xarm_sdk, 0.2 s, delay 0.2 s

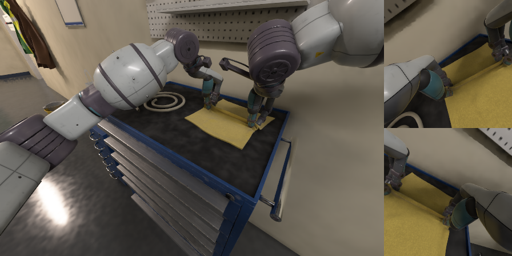R 638 -281 989, 6 0 -100, 59 -80 3, 0, tips 21 42 154, 31 61 154, 6 60 153. L 785 -167 988, -2 -6 -100, -60 80 -3, 0, tips 21 -44 154, 30 -63 155, 6 -62 154. Camera 265 -13 1246, 81 -12 -58, -14 -99 0
right.set_servo_cartesian([637.7, -281.3, 989.5, 178.1, -3.0, 36.5])
right.set_gripper_position(0)
right.move_thumb(21.5, 41.7, 153.9)
right.move_index(31.1, 60.8, 154.4)
right.move_middle(6.0, 60.0, 153.5)
left.set_servo_cartesian([784.6, -167.2, 987.9, -178.0, -3.1, -143.6])
left.set_gripper_position(0)
left.move_thumb(21.2, -44.4, 154.1)
left.move_index(30.4, -63.5, 155.2)
left.move_middle(6.4, -62.4, 154.3)

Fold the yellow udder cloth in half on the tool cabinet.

right.set_servo_cartesian([638.0, -283.2, 1010.9, 176.1, -3.2, 36.6])
right.move_thumb(24.3, 71.7, 142.9)
right.move_index(28.3, 42.6, 146.5)
right.move_middle(6.8, 53.2, 150.4)
left.set_servo_cartesian([786.0, -169.1, 1008.8, -176.5, -2.7, -143.7])
left.move_thumb(24.8, -74.3, 142.2)
left.move_index(28.5, -42.7, 146.6)
left.move_middle(6.8, -54.8, 150.5)
